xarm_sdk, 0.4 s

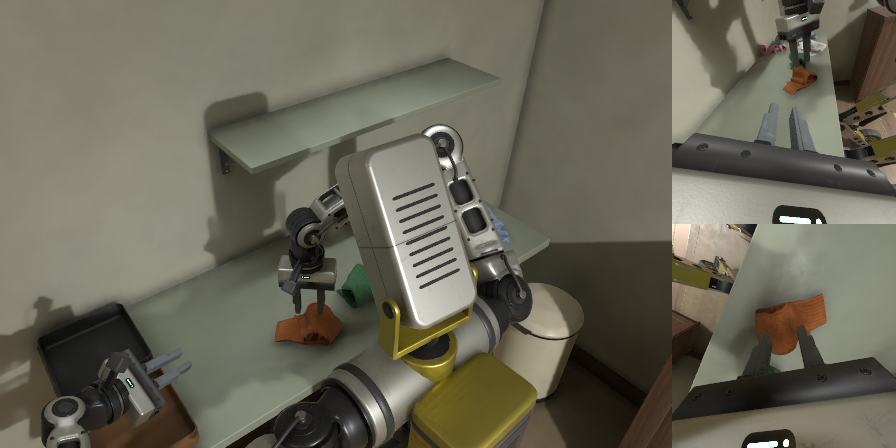R 348 -11 92, -1 0 -100, 72 69 -1, 36. L 353 275 141, 20 -94 -28, -91 -8 -40, 17. Base. Camera -303 468 917, 61 -52 -60, -65 -76 0
right.set_servo_cartesian([348.0, -11.4, 92.0, -179.6, -0.1, 133.8])
right.set_gripper_position(276)
left.set_servo_cartesian([352.9, 275.2, 141.1, -124.2, -60.7, -137.2])
left.set_gripper_position(135)
base.move(0.0, 0.0, 0.0)

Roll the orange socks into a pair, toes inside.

right.set_servo_cartesian([338.4, -25.3, 92.0, -193.1, -0.2, 132.0])
left.set_servo_cartesian([353.1, 275.1, 141.2, -124.3, -60.7, -137.1])
